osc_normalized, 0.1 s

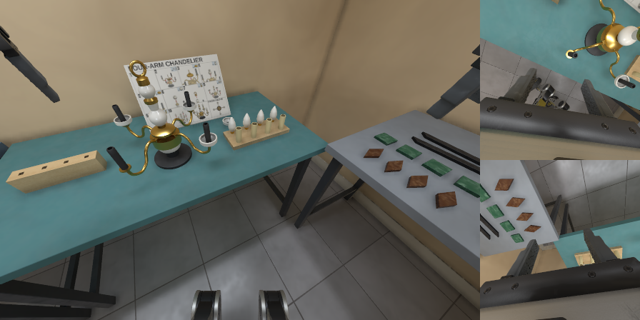R 364 -352 358, 20 -8 -98, -32 94 -14, 76. L 364 353 357, 20 8 -98, 64 -77 7, 76. Base. Head 0 46. Camera 121 -1 476, 70 0 -72, 0 -100 0

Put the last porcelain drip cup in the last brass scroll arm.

[0.000, 0.000, 0.000, 0.000, 0.000, 0.000, -0.38, 0.000, 0.000, 0.000, 0.000, 0.000, 0.000, -0.38, -0.020, 0.000, 0.081, 0.000, 0.000]
